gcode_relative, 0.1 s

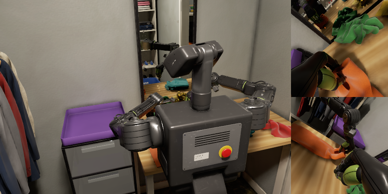R 536 -194 963, 3 17 -98, 17 97 18, 0, tips 13 44 123, 21 48 125, 4 50 124, -13 51 122, -27 53 109. L 613 11 868, -3 0 -100, -100 0 3, 4, tips 15 -36 125, 21 -55 126, 4 -56 126, -13 -50 122, -28 -51 109. Base. Camera -597 308 1580, 90 -18 -40, -22 -97 -6

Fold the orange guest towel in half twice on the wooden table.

T2 G91 G1 X5.7 Y-0.1 Z-7.1 A-0.1 B0.2 C0.0 S0.7
